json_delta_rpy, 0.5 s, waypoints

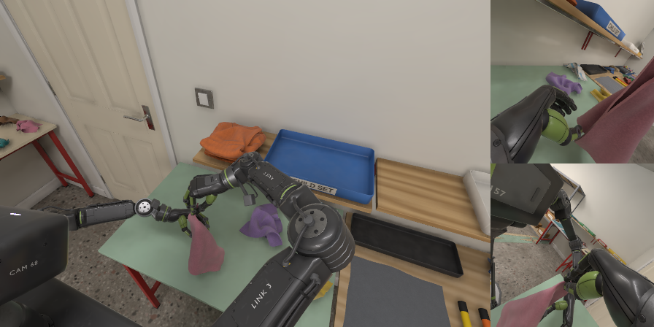R 408 -4 353, -22 36 -91, -48 77 42, 0, tips 16 37 125, 23 49 125, 4 50 125, -13 47 121, -28 49 109. L 450 28 144, -33 -79 -51, -92 38 0, 30, tips 15 -24 124, 21 -69 125, 4 -69 125, -12 -69 122, -27 -72 109. Base. Camera 65 -306 923, 69 28 -67, 38 -92 0

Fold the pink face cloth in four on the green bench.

{"right": {"position": {"x": 0.1, "y": -0.1, "z": 0.1}, "thumb": {"thumb_x": 1.1, "thumb_y": 23.6, "thumb_z": -9.8}, "index": {"index_x": -3.0, "index_y": -12.2, "index_z": -4.7}, "middle": {"middle_x": 0.3, "middle_y": -6.1, "middle_z": -3.1}, "ring": {"ring_x": 0.1, "ring_y": 0.7, "ring_z": -0.1}, "little": {"little_x": 0.1, "little_y": 0.5, "little_z": -0.1}}, "left": {"position": {"x": -0.9, "y": 31.6, "z": 1.8}, "rotation": {"roll": -0.2, "pitch": 0.2, "yaw": -14.5}, "thumb": {"thumb_x": 0.1, "thumb_y": 0.2, "thumb_z": 0.0}, "index": {"index_x": 0.0, "index_y": -0.1, "index_z": -0.4}, "middle": {"middle_x": 0.0, "middle_y": -0.2, "middle_z": 0.1}, "little": {"little_x": 0.1, "little_y": 0.1, "little_z": 0.0}}, "base": {"forward": -0.2, "left": 0.0, "turn_left": 0.0}}
